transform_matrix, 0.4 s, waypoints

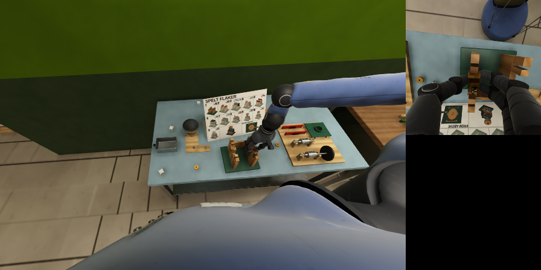R 450 -389 152, 0 0 -100, 7 100 0, 20, tips 0 -21 177, 15 22 178, -15 22 178. Base. Camera 124 -24 899, 53 -11 -84, -20 -98 0
matrix: -0.997 0.071 -0.002 0.450 0.071 0.997 0.003 -0.389 0.002 0.003 -1.000 0.152; gripper: 0.020; thumb: 0.000 -0.021 0.177; index: 0.015 0.022 0.178; middle: -0.015 0.022 0.178
base: 0.000 0.000 0.000

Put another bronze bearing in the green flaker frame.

matrix: -0.996 0.084 -0.007 0.450 0.084 0.996 -0.001 -0.389 0.007 -0.002 -1.000 0.145; gripper: 0.005; thumb: 0.000 -0.013 0.174; index: 0.015 0.015 0.176; middle: -0.015 0.015 0.176
base: 0.000 0.001 0.000
